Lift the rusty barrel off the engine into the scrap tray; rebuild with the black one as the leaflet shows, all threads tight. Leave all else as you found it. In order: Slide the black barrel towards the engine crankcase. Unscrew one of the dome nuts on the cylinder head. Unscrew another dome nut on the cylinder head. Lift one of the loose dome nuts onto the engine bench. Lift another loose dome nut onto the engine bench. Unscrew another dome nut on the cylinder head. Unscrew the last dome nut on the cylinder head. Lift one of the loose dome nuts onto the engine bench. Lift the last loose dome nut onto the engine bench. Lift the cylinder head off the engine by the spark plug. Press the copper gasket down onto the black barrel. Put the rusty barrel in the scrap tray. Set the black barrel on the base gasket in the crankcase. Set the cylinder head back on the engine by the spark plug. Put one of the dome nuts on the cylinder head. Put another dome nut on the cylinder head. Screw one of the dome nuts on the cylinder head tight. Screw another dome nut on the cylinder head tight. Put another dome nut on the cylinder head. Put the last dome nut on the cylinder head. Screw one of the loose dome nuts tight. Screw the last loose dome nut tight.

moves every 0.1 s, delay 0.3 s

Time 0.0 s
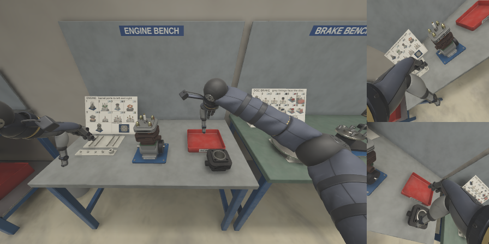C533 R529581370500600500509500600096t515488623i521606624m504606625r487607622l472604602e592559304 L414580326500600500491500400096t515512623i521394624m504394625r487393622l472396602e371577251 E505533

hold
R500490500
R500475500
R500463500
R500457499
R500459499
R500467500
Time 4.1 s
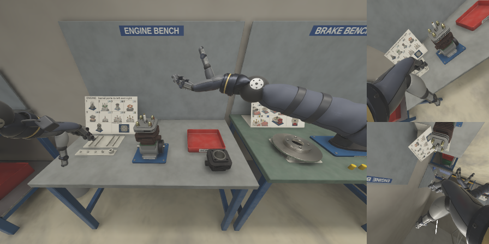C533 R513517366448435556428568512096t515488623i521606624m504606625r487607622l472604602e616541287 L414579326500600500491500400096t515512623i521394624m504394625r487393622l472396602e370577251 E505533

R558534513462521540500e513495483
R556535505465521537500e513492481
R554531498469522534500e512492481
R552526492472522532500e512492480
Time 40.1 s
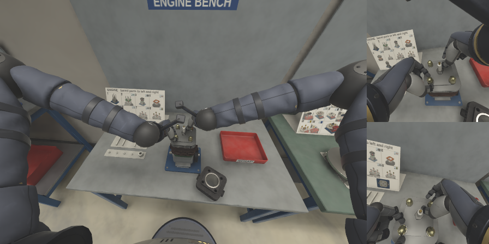C546 R511611350462591514534500594013t515527624i515566625m506543575r490540566l478539560e591531303 L496611333540591509523500403014t513474624i516435625m507455565r490459557l478459552e413529308 E505546

L500500501500518500500t501499500i500501500l501501504
L499500502500524500500t501497500i501503500l500500501
L499500502500525500500t500501500i500499500
L500500502500525500500
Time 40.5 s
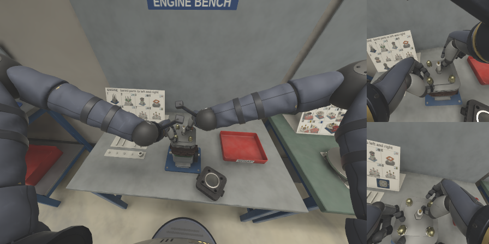C546 R511611350461591514534500594013t515527624i515566625m506543575r490540566l478539560e591531303 L496612333540591506515500401013t515473624i515434625m507457573r490460565l479461559e411529307 E505546

L501500502500525500500
L501499501500517500500
L500499500500507500500
L500500500
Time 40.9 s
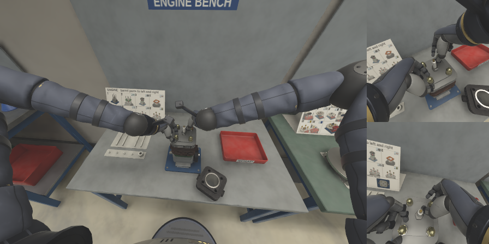C546 R511611350462591514534500594013t515527624i515566625m506543575r490540566l478539560e591531303 L496612334539591490477500403013t515473624i515433625m507457574r490460566l479461559e405526301 E505546

L500500500
hold
L505500498
L511500496
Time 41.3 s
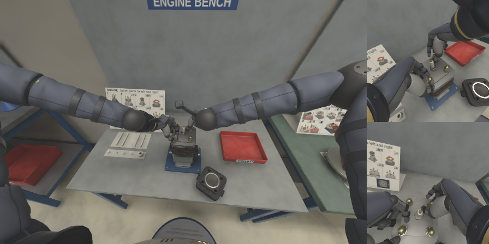C546 R511611350461591514534500594013t515527624i515566625m506543575r490540566l478539560e591531303 L496612334538592486466500406014t515474624i515433625m507457574r490460566l479461559e405523300 E505546

R506500504 L505500491
R514500510 L494499487
R520500505 L483499494
R524499493e520497489 L477500506i500501500
